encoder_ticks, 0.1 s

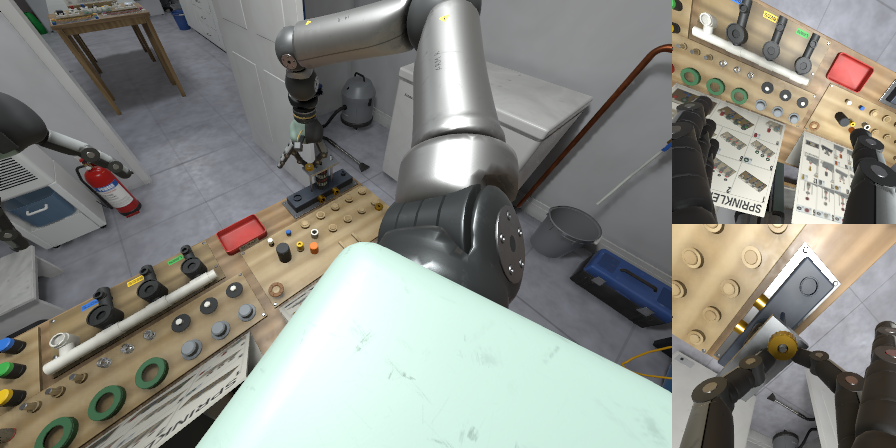R joints -42 118 26 89 -70 20 82, 498 -544 140, 1 -1 -100, 89 46 1, 13, tips 0 -17 145, 23 89 140, 0 14 146, -23 88 141. L joints 134 -13 -121 58 -83 57 -118, 558 -70 363, 0 0 -100, 0 -100 0, 126, tips 0 76 145, 23 -74 147, 0 -74 147, -23 -74 147. Torso joints 730. Camera 98 -72 621, 33 -52 -79, -84 -54 0
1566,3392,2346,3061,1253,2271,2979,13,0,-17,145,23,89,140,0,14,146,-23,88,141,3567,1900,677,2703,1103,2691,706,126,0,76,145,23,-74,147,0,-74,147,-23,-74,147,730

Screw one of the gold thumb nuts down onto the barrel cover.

1565,3386,2354,3078,1246,2272,3086,0,0,-9,142,23,89,140,0,3,141,-23,89,140,3566,1907,682,2711,1104,2685,709,126,0,76,145,23,-74,147,0,-74,147,-23,-74,147,730
